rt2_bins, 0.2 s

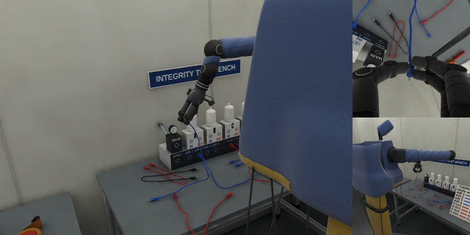R 671 -16 340, 28 35 -90, -50 85 17, 3, tips 0 -15 160, 15 9 160, -15 13 161. Base. Camera -361 719 799, 79 -52 -32, -57 -82 -6

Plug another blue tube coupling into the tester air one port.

0 139 102 88 108 147 82 255 128 128 128 128 128 128 128 128 128 128 128 128
